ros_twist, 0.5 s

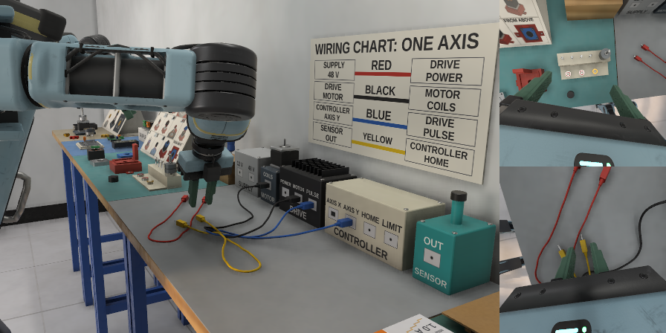R 446 -58 54, 0 34 -94, 100 3 1, 29. L 403 384 213, 40 -13 -91, -31 -95 0, 110. Base. Camera 78 -989 350, 46 86 -22, 88 -47 0

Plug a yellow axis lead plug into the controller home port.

right_twist: {linear: {x: 0.000, y: -0.002, z: -0.061}, angular: {x: 0.00, y: 0.00, z: 0.00}}
right_gripper: {position: 0.023}
left_twist: {linear: {x: 0.000, y: 0.000, z: 0.000}, angular: {x: 0.00, y: 0.00, z: 0.00}}
left_gripper: {position: 0.110}
cmd_vel: {linear: {x: 0.000, y: 0.000}, angular: {z: 0.000}}
